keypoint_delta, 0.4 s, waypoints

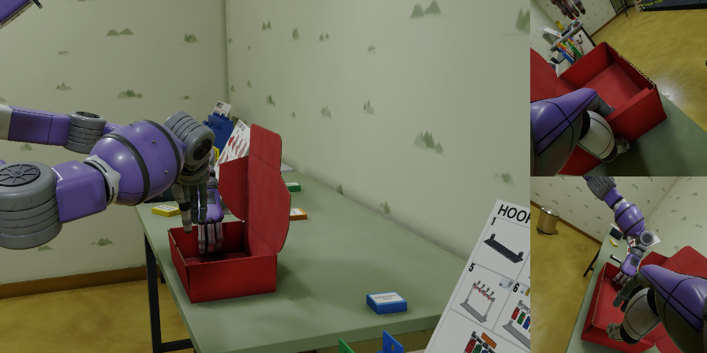R -155 329 1145, -1 99 14, -7 -14 99, 27, tips 15 26 124, 21 68 125, 4 67 125, -13 68 121. L -157 481 1438, -2 100 6, -25 -6 97, 4, tips 17 -36 124, 23 -54 125, 5 -55 122, -12 -53 121. Base. Camera 1305, -1 21 98, 100 3 0

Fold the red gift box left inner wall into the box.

R499500500503502495501500504i501501501m500500500r500500501 L511500501503500498501500506t502468484i497519491m500502499r501505498 B501500500
